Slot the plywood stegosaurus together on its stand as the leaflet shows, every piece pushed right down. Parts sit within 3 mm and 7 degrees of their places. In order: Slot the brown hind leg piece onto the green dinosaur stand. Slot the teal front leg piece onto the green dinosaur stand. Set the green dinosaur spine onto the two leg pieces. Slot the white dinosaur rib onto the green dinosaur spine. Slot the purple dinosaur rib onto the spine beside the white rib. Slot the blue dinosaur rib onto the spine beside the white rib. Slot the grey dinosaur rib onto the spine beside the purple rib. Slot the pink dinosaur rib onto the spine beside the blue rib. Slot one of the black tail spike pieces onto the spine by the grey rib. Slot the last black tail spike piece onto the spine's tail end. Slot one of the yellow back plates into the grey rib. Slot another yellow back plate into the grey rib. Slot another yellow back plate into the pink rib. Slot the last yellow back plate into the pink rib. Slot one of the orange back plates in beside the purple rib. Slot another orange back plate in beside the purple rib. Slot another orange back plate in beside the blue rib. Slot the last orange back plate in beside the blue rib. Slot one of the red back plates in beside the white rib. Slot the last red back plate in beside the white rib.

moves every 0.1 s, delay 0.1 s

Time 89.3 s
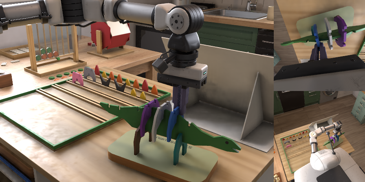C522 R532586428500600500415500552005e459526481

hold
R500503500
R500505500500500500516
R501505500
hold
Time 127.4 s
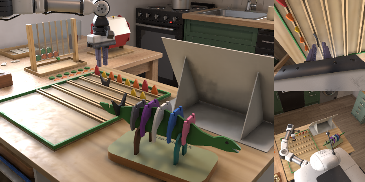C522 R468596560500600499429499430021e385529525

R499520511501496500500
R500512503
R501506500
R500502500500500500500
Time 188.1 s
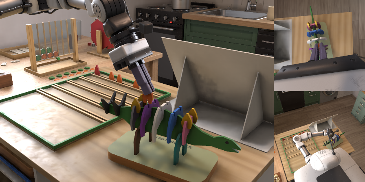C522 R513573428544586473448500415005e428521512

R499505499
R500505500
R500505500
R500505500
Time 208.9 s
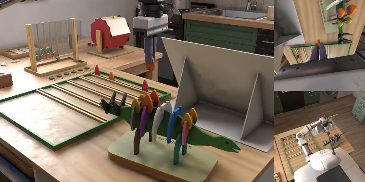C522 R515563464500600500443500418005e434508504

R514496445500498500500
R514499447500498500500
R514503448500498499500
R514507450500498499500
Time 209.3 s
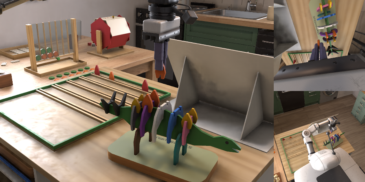C522 R520562442499600500446500416005e446507492

R513513456
R511518463499499500500
R507521476
R503519488
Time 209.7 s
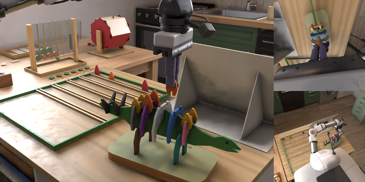C522 R526567423500600500448500415005e456509480

R501514496
R501508499
R500504499
hold
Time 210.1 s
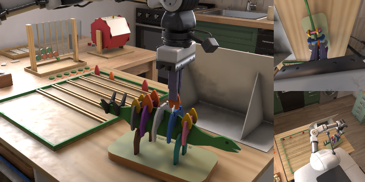C522 R527573420500600500448500415005e458512478

R500501500
hold
hold
hold
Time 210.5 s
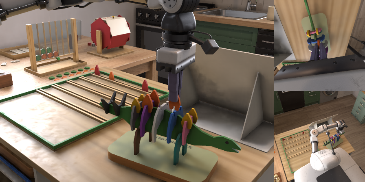C522 R527573420500600500448500415005e458512478

R500501500
R499503500
R499506500
R499506500500499500500
R500506500
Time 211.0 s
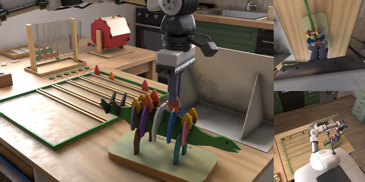C522 R527575420500600500448499415005e458513479

R500506500
R500507500
R500506500
R501506500
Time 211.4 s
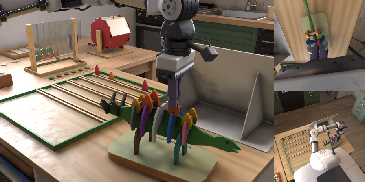C522 R527577420500600499448499414005e459514479

R501506500
R501505500
hold
hold
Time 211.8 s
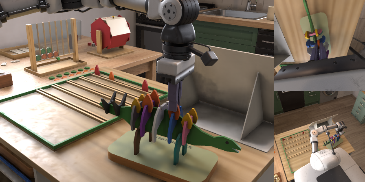C522 R527580420500600500448500414005e459515479

hold
R500503501
R500505501500500500516
R500505501
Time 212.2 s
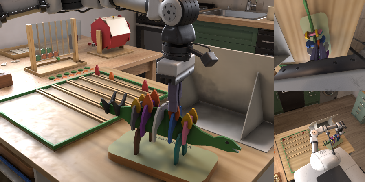C522 R527580420500600500448499414005e459516479

hold
R500502500
R500498499
R500489499
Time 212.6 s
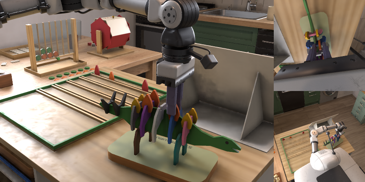C522 R527581420500600500448499414021e459516479

R500479501
R498474507
R495475517501501500500
R489482532
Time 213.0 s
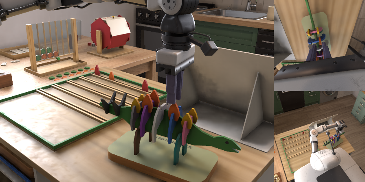C522 R526573422500600500448500414021e458513479

R484490546500502500500
R481495555
R480498557500502500500
R481500557500502501500
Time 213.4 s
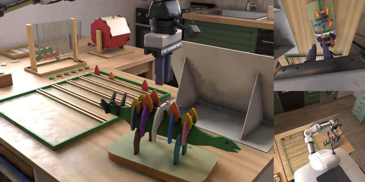C522 R520569441500600500446500416021e448509491

R482502557500502501500
R483503557500502501500
R483504557500502500500
R484504556500502500500
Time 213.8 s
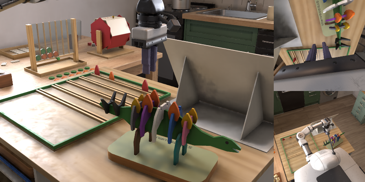C522 R512570464500600500444500417021e434510505

R484505556
R483506556500502500500
R482508556
R482509555501502500500
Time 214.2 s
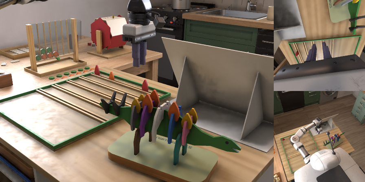C522 R505572487500600499441500419021e421512514

R483509555501502501500
R483510555500502501500
R483510555500502500500
R483511555
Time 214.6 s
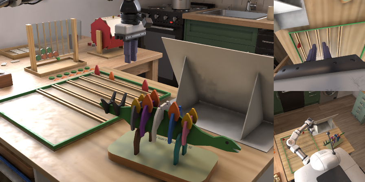C522 R498576510500600499439499421021e410515519

R484511555501502500500
R484512556
R484513556500502500500
R483514556500502500500
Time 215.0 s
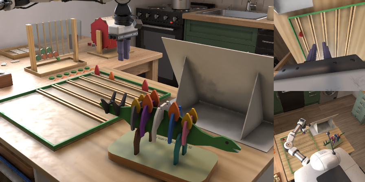C522 R491580533500600500437500422021e402519522

R482515555500502500500
R482517554
R483518554501502500500
R484522553501502500500
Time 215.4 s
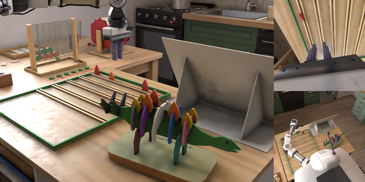C522 R483587555500600499435499424021e399524523

R485525551501502500500
R487527545
R489526537501501500500
R493524524
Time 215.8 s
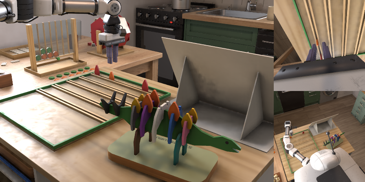C522 R477597575500600499434499425021e403531523

R496520513
R499513504
R500506501
hold
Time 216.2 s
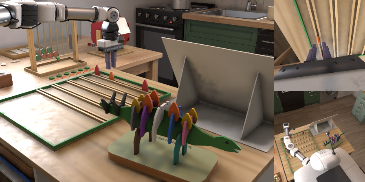C522 R475604580500600500433500426021e407536522

hold
hold
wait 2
R501510499
R501519499500501500500
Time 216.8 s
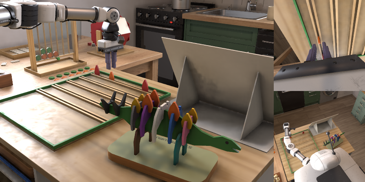C522 R476604580500600500433500426021e407536522

R501524499
R500520500500500500496
R499513500
R500505500
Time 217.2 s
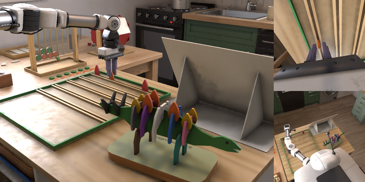C522 R476613580500600500433500426021e408540521

R500501500500500500506
hold
R500500500500500500483
hold
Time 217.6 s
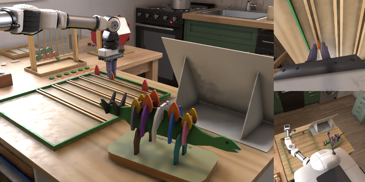C522 R476614580500600500433500426010e408541521

hold
hold
R500495500
R500485500
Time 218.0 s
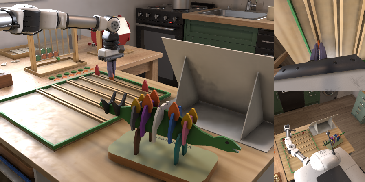C522 R476614580500600500433500426005e408541521

R503473493
R507464482
R512461468500499500500
R515464459499498500500
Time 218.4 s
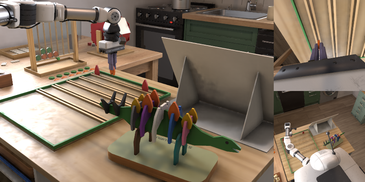C522 R478602575500600501433500426005e405536522

R517469451499498500500
R518475448499498500500
R518478447
R519480448499498500500
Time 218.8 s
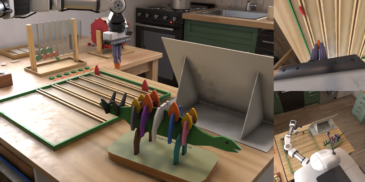C522 R485590555500600500435500424005e401527523

R519481448
R520484447499498500500
R521486446500498500500
R521487446500498500500e518493494
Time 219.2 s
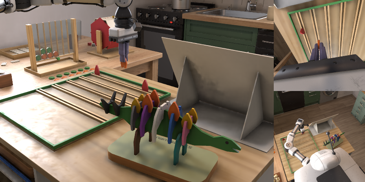C522 R493583534500600500437500422005e403521522

R519487446500498500500e517495494
R518487446499498500500e518494493
R518488446499498500500
R519490445500498500500
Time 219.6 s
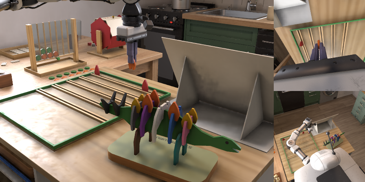C522 R501577511500600500439500420005e410518520

R521490445500498500500
R521490444500498500500
R520491444499498500500
R519492444
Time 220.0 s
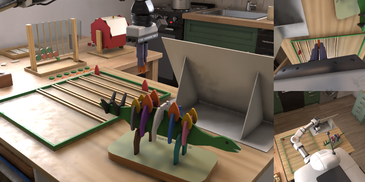C522 R509573489500600500442500419005e421515514

R518493444500498500500
R518494444500498500500
R518495444500498500500
R519496445500498500500
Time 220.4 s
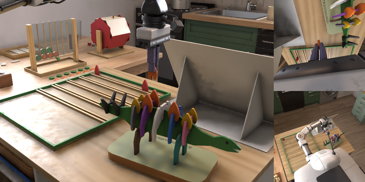C522 R517571465500600500444500417005e434513506

R519497445500498500500
R520498445500498499500
R519500447500498499500
R518502451
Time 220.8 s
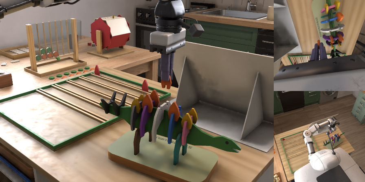C522 R525569443500600500446500416005e448512493

R515505460499499500500
R511508472499499500500
R507509484
R504507493
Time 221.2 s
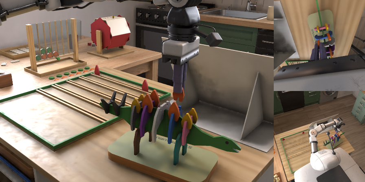C522 R531572428499600500448499415005e457513481

R501504498
hold
hold
hold
hold
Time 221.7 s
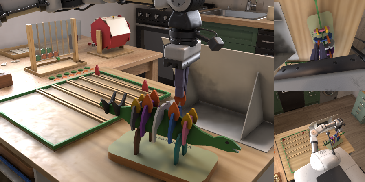C522 R531573427500600499448499415005e458515480

hold
R500502500
R499503500500499500500
R499505501500498500500
R500505501
R500506501
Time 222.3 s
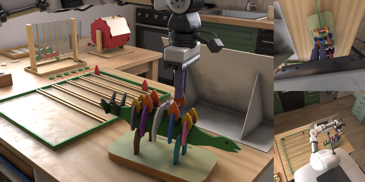C522 R531575427500600500449499414005e458515480

R500506500
R500506500
R500506500
R500506500
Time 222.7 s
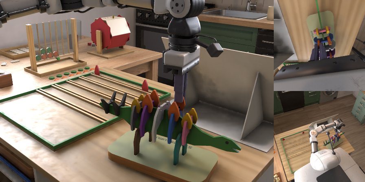C522 R531577427500600500449499414005e458516480

R500506500
R500505500
hold
hold
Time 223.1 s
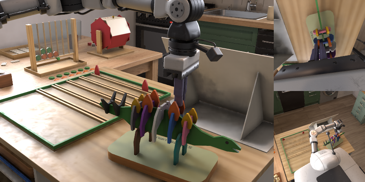C522 R531579427500600499449499414005e458517480

hold
R500503500
R500505500501500500516
R500505500
R500502499500500500500
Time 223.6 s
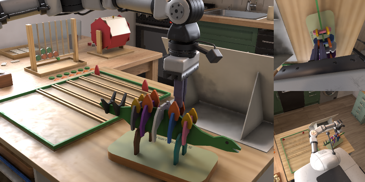C522 R531580427500600500450500414005e458518480

hold
hold
hold
R499498500
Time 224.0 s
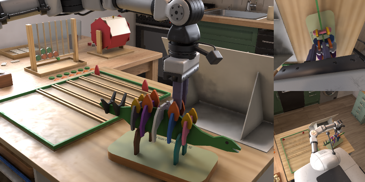C522 R531581427500600500450500414021e459518480

R500490500
R500481501
R499477506
R496477515500501499500
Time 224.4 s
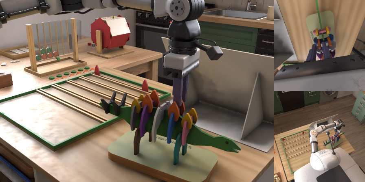C522 R531577427500600500450500414021e458516480

R490482531499502498500
R485486544498502498500
R483491553498502498500
R484493555498503498500
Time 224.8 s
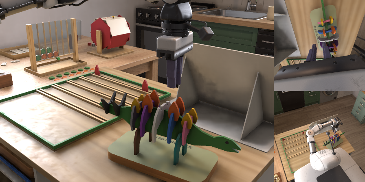C522 R527569438502600499448500415021e451512489

R485496556498503497500
R485498555498503497500
R485501556498503498500
R485503556499503498500
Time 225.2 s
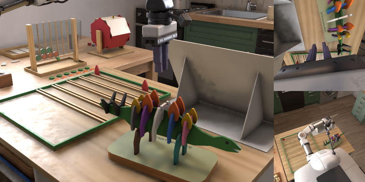C522 R521567461506600496444500417021e436512504

R487505556499502498500
R488506555498502497500
R489508556498502497500
R489510558498503498500
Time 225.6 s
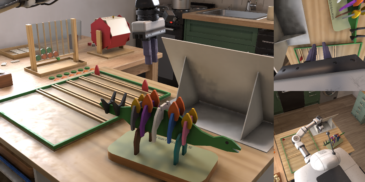C522 R515569484510599493441500419021e423515513

R490511557498503498500
R490512555498503498500
R491514555498502497500
R492516555498502497500
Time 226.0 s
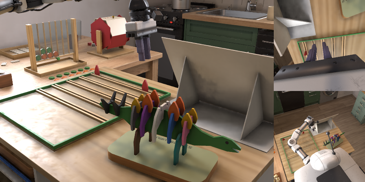C522 R511573507513599489438499422021e413521519

R494520555499502498500
R498523554499502498500
R503528550499502498500
R507531545499502498500
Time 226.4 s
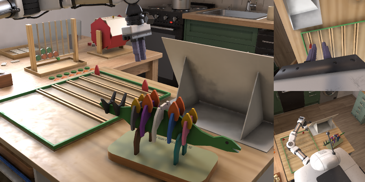C522 R508581530516598486436499424021e410528521

R508535535499502498500
R507535526
R505530515
R504523507
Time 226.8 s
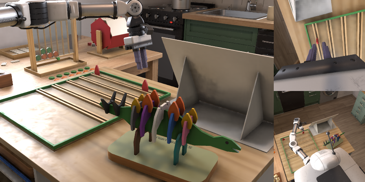C522 R510595545518597483434499425021e418536518

R503514501
R501507500
hold
hold
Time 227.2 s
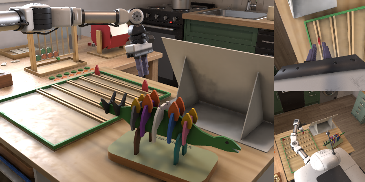C522 R511602547518597484434500425021e420539517

hold
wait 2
R501506499
R502513499
R503520497
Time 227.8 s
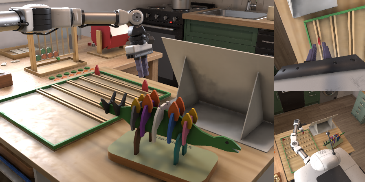C522 R511603547518597484434500425021e420540517

R503521497
R503518497
R502513498500500500496
R502508499
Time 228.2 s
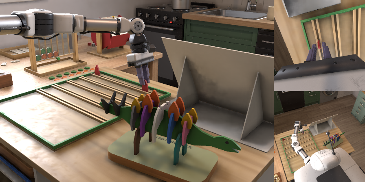C522 R513611546518597484434500425021e421544516

R501504500
hold
hold
R500500500500500500483
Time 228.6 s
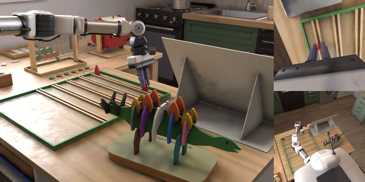C522 R513613546518597484434500425017e422545515

hold
hold
hold
R500494500
R500484500
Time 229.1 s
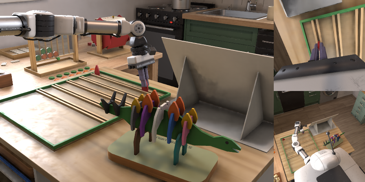C522 R513613546518597484434500425005e422545515

R500470499
R500457497
R499450489
R498449477
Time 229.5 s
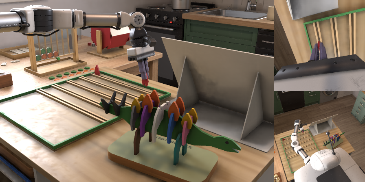C522 R513602545518597484434500425005e421539517

R496455466500499500500
R495461457499498500500
R496466452499498500500
R499470449499498500500
